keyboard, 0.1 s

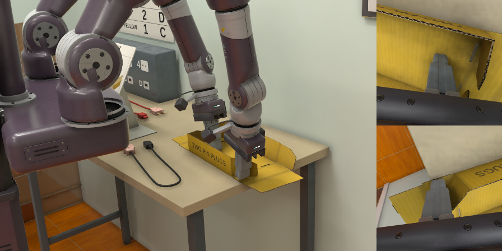R 91 550 1183, -5 96 28, -48 -27 84, 0. L 37 560 1381, 14 96 -24, -48 28 83, 0. Base. Camera 1374, -2 34 94, 100 7 0

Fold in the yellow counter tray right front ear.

R> a1 w15
